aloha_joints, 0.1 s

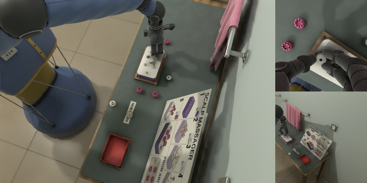R joints 132 -17 -125 89 -40 40 -107, 659 329 86, 1 0 -100, 63 -77 1, 10, tips 0 -21 176, 15 12 178, -15 11 178. Torso joints 481. Camera 942 -239 1114, -23 30 -93, 87 48 -5
[2.310, -0.304, -2.188, 1.552, -0.706, 0.703, -1.875, 0.07, 0.000, -0.021, 0.176, 0.015, 0.012, 0.178, -0.015, 0.011, 0.178, 0.481]

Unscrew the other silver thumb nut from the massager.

[2.320, -0.308, -2.199, 1.555, -0.682, 0.708, -2.237, 0.00, 0.000, -0.014, 0.174, 0.015, 0.005, 0.176, -0.015, 0.004, 0.175, 0.480]
